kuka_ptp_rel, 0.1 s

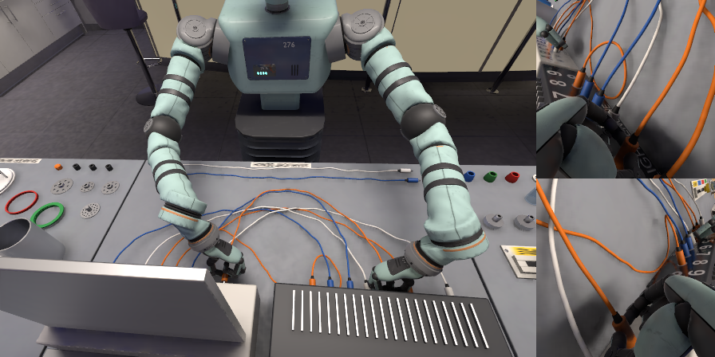R joints 65 25 -38 59 87 -78 -48, 646 -91 36, 41 -18 -90, -1 98 -20, 4, tips 15 27 90, 15 49 91, 6 38 53. L joints 65 38 -35 44 107 -86 -68, 658 265 37, 33 17 -93, 1 98 19, 2, tips 14 -28 90, 15 -48 92, 6 -38 53. Torso joints 264. Base. Camera 857 60 634, -65 -10 -75, -8 99 -6

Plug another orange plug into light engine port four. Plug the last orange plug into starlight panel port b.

R: PTP_REL {A1 0.52, A2 -0.32, A3 -0.01, A4 -0.85, A5 0.20, A6 -0.31, A7 0.49}
R: GRIP(0.0)
R: SET_thumb({thumb_x 1.0, thumb_y 1.1, thumb_z 0.0})
R: SET_index({index_x 1.0, index_y -1.0, index_z 0.0})
L: PTP_REL {A1 -0.01, A2 0.02, A3 -0.01, A4 0.06, A5 -0.01, A6 0.00, A7 0.04}
L: GRIP(0.0)
